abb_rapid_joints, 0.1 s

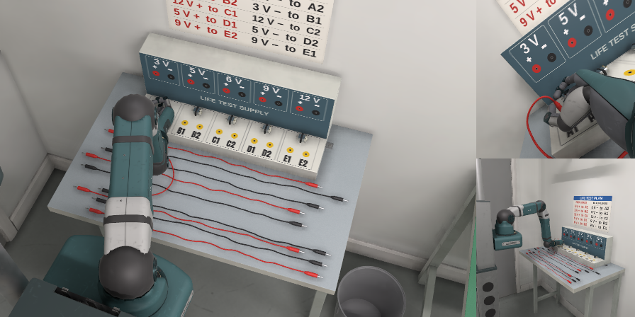R joints -22 72 97 -69 82, 665 286 82, 49 84 -22, 87 -50 0, 8, tips 19 30 108, 21 60 108, 7 45 63. Torso joints 706. Base. Camera -316 -374 1517, 52 20 -83, 36 -93 0
MoveAbsJ [-22.3,72.5,96.8,-69.0,82.1], vmax, fine, tool0;
g_MoveTo 7.5;
Set_thumb [19.2,30.4,107.7];
Set_index [20.8,60.5,107.7];
Set_middle [6.6,45.4,63.2];
Set_torso [705.9];
Set_base [0.0,0.0,0.0];

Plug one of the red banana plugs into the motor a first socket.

MoveAbsJ [-22.3,72.6,96.7,-69.1,82.2], vmax, fine, tool0;
g_MoveTo 0.0;
Set_thumb [18.2,37.2,106.5];
Set_index [18.8,55.4,107.6];
Set_middle [6.6,43.6,73.8];
